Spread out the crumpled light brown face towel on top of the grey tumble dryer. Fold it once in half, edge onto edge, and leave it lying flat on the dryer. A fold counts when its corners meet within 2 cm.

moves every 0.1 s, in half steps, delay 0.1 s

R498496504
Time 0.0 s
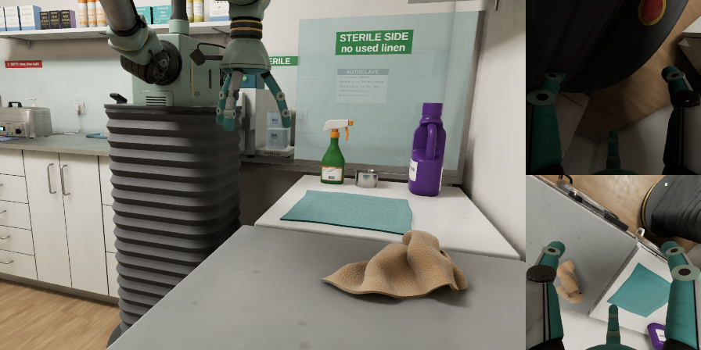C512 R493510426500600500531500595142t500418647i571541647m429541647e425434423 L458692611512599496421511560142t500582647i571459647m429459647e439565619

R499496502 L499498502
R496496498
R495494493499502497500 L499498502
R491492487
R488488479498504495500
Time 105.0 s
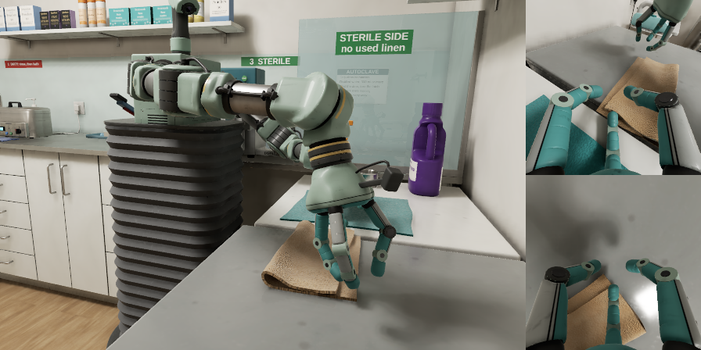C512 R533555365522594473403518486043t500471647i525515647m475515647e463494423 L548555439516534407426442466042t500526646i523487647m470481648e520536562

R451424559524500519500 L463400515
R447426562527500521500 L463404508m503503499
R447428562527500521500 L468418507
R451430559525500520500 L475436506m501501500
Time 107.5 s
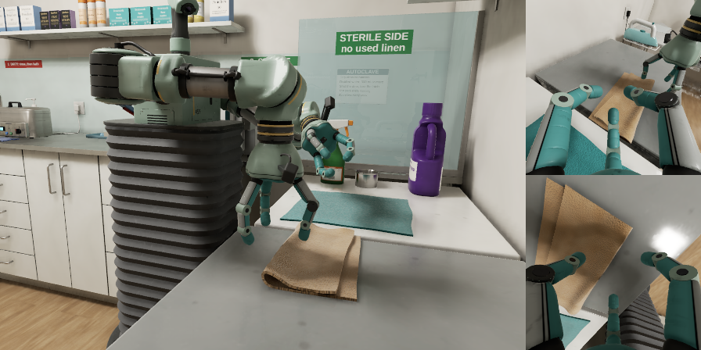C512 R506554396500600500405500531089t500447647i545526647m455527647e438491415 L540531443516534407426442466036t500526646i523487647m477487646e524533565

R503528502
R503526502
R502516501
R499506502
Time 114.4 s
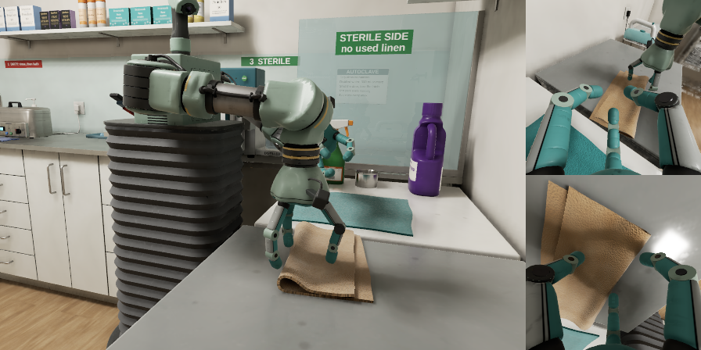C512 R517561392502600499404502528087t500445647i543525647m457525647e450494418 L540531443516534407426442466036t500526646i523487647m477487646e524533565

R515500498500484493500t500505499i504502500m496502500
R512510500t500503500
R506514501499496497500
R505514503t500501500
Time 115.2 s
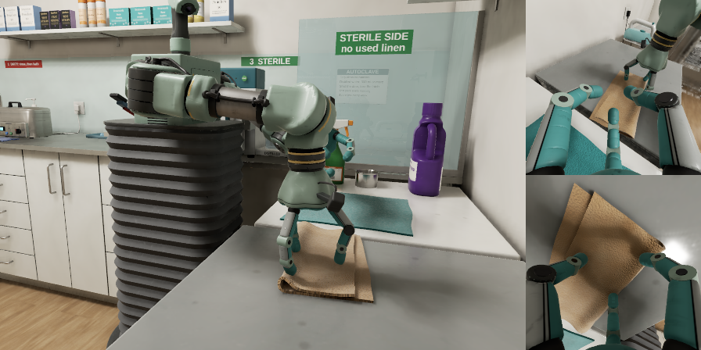C512 R521564391506600499402507518084t500450647i543525646m457525647e452496419 L540531443516534407426442466036t500526646i523487647m477487646e524533565

R503510502
R502506501
hold
hold
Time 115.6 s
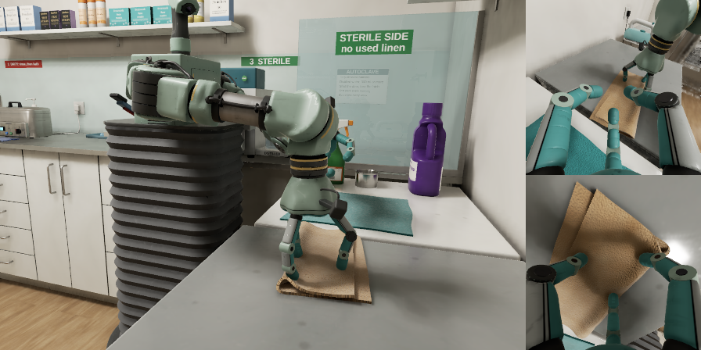C512 R522566391506600499402506518084t500450647i543525646m457525647e453497419 L540531443516534407426442466036t500526646i523487647m477487646e524533565

hold
R498484503
R498470503i501500501
R492458505
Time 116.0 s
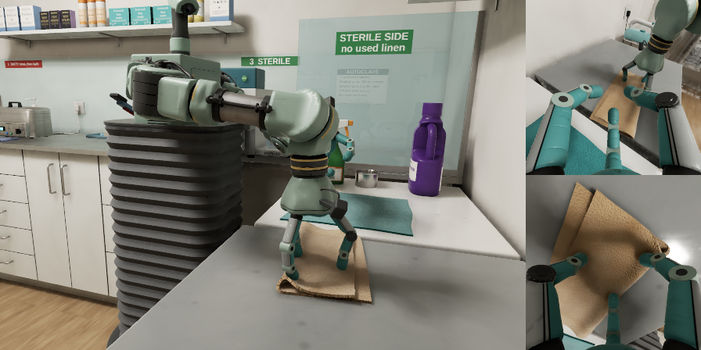C512 R522565391506600499402506518084t500450647i543525646m457525647e454497419 L540532443516534407426442466036t500526646i523487647m477487646e524533565

R485456505
R470466508500504500500
R454476510i499500499
R449488511500506500500
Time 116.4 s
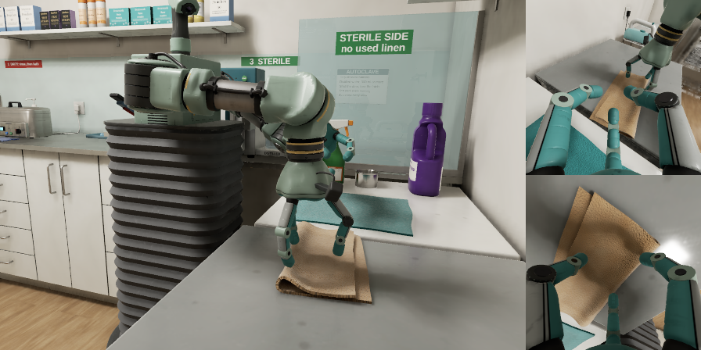C512 R520559392506600499402507519085t500450647i544525647m456525647e450494418 L540531443516534407426442466036t500526646i523487647m477487646e524533565

R449496512
R459504510500504500500
R467510508
hold
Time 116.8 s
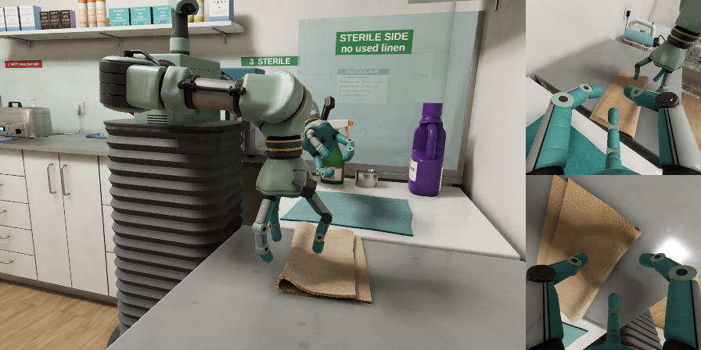C512 R512559393506600498403507521084t500450647i543525646m456525647e441493415 L540531443516534407426442466036t500526646i523487647m477487646e524533565

hold
hold
hold
R510500499
R521504496
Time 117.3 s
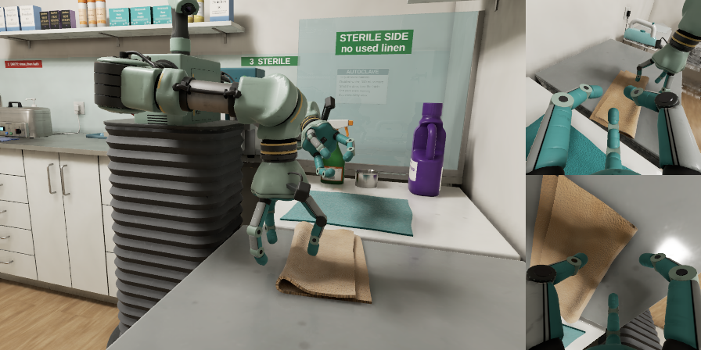C512 R510560393506600499403507522084t500450647i543525646m456525647e439494415 L540531443516534407426442466036t500526646i523487647m477487646e524533565

R531506495
R533508496
R530508497
R524508498
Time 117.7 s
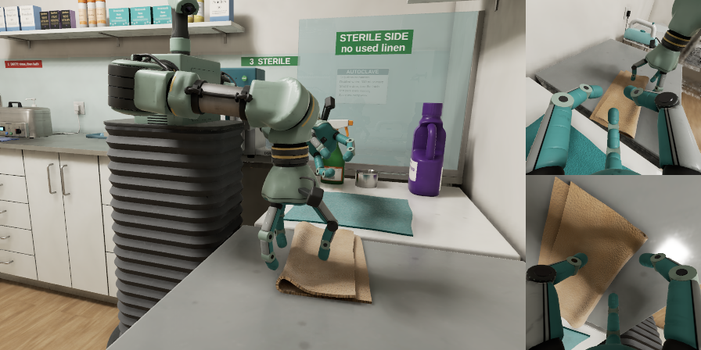C512 R515562392506600499403506522084t500450647i543525646m456525647e444495416 L540532443516534407426442466036t500526646i523487647m477487646e524533565

R520510498 L496496502
R514510499
R512512500
R509512501
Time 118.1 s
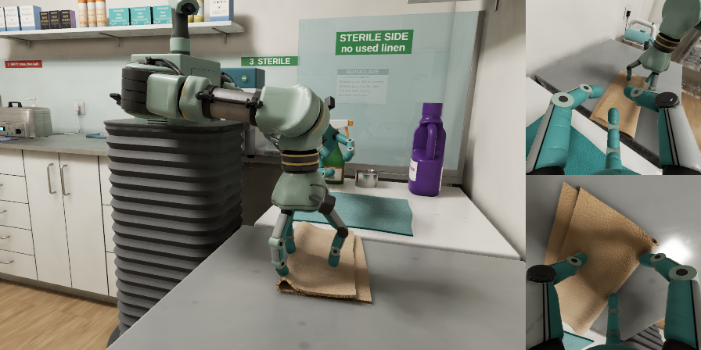C512 R519564391506600499403506522084t500450647i543525646m456525647e449496418 L540531443516534407426442466036t500526646i523487647m477487646e524533565

R506512501
R504512500
hold
Ri501499501
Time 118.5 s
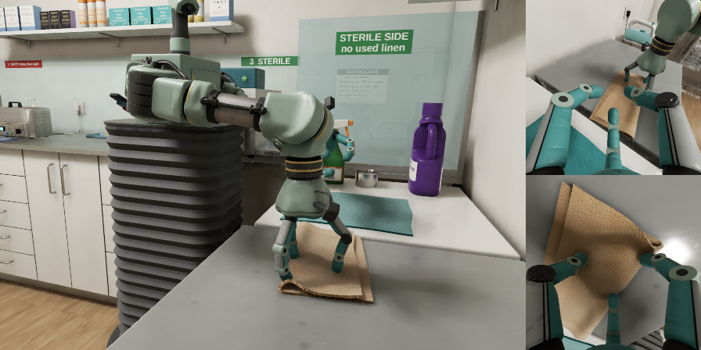C512 R520567391506600499403506522084t500450647i543526646m456525647e451497419 L540531443516534407426442466036t500526646i523487647m477487646e524533565

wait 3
R499504502
Ri501498500
R498506503
Rm501498500
hold
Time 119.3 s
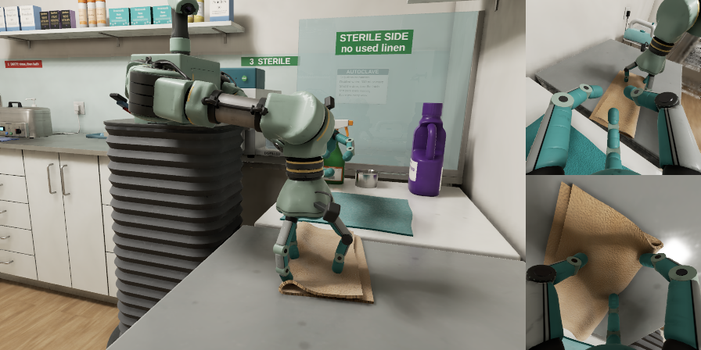C512 R520567391506600499403506522084t500450647i543526646m457526646e452498419 L540531443516534407426442466036t500526646i523487647m477487646e524533564

Ri501498501
hold
hold
Rt500488500
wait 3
